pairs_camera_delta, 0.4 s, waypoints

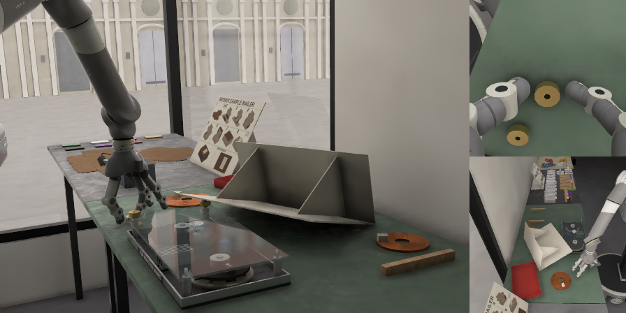R -290 153 1469, 4 98 18, 62 -17 77, 36, tips 0 -31 175, 30 106 171, 0 29 177, -30 107 170. Base. Camera 1292, -4 -98 -19

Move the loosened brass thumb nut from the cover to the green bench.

position x=+0 y=-9 z=-1 grip=+4 thumb thumb_x=+0 thumb_y=-2 thumb_z=+0 index index_x=+0 index_y=+17 index_z=-13 middle middle_x=+0 middle_y=+2 middle_z=+1 ring ring_x=+0 ring_y=+16 ring_z=-12 | base forward=+0 left=+0 turn_left=+0.0
